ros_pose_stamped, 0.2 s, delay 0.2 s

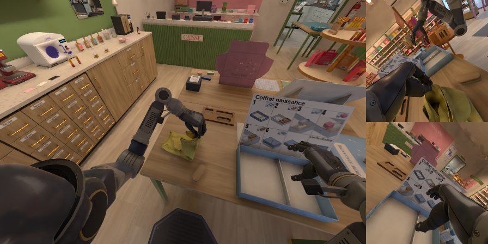R 379 -307 213, 34 0 -94, 94 -2 34, 86, tips 15 -3 124, 21 98 125, 4 97 125, -12 98 122, -28 98 106. L 457 34 155, -5 -33 -94, 13 93 -33, 0, tips 14 -40 125, 22 -51 126, 6 -52 126, -13 -47 122, -28 -49 109. Base. Head 14 48. Camera 110 19 620, 65 17 -74, 25 -97 0
right_pose: {position: {x: 0.3791, y: -0.3073, z: 0.2133}, orientation: {x: 0.704, y: 0.689, z: 0.121, w: 0.121}}
right_gripper: {position: 0.0857}
right_thumb: {thumb_x: 0.0150, thumb_y: -0.0033, thumb_z: 0.1245}
right_index: {index_x: 0.0209, index_y: 0.0977, index_z: 0.1252}
right_middle: {middle_x: 0.0041, middle_y: 0.0971, middle_z: 0.1253}
right_ring: {ring_x: -0.0123, ring_y: 0.0975, ring_z: 0.1219}
right_little: {little_x: -0.0281, little_y: 0.0977, little_z: 0.1058}
left_pose: {position: {x: 0.4570, y: 0.0337, z: 0.1553}, orientation: {x: -0.069, y: -0.983, z: 0.168, w: 0.014}}
left_gripper: {position: 0.0000}
left_thumb: {thumb_x: 0.0138, thumb_y: -0.0404, thumb_z: 0.1250}
left_index: {index_x: 0.0221, index_y: -0.0509, index_z: 0.1259}
left_middle: {middle_x: 0.0058, middle_y: -0.0517, middle_z: 0.1262}
left_ring: {ring_x: -0.0129, ring_y: -0.0472, ring_z: 0.1218}
left_little: {little_x: -0.0276, little_y: -0.0490, little_z: 0.1087}
base: {forward: 0.0000, left: 0.0000, turn_left: 0.000}
head: {pan: 0.251, tilt: 0.830}

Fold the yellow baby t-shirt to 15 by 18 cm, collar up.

right_pose: {position: {x: 0.3791, y: -0.3075, z: 0.2133}, orientation: {x: 0.704, y: 0.689, z: 0.121, w: 0.121}}
right_gripper: {position: 0.0859}
right_thumb: {thumb_x: 0.0155, thumb_y: -0.0036, thumb_z: 0.1244}
right_index: {index_x: 0.0209, index_y: 0.0971, index_z: 0.1252}
right_middle: {middle_x: 0.0041, middle_y: 0.0974, middle_z: 0.1254}
right_ring: {ring_x: -0.0122, ring_y: 0.0977, ring_z: 0.1219}
right_little: {little_x: -0.0281, little_y: 0.0977, little_z: 0.1060}
left_pose: {position: {x: 0.4483, y: -0.0194, z: 0.1354}, orientation: {x: -0.070, y: -0.990, z: 0.126, w: 0.008}}
left_thumb: {thumb_x: 0.0196, thumb_y: -0.0786, thumb_z: 0.1045}
left_index: {index_x: 0.0186, index_y: -0.0291, index_z: 0.1155}
left_middle: {middle_x: 0.0051, middle_y: -0.0398, middle_z: 0.1199}
left_ring: {ring_x: -0.0128, ring_y: -0.0479, ring_z: 0.1218}
left_little: {little_x: -0.0278, little_y: -0.0495, little_z: 0.1092}
base: {forward: -0.0002, left: -0.0002, turn_left: 0.000}
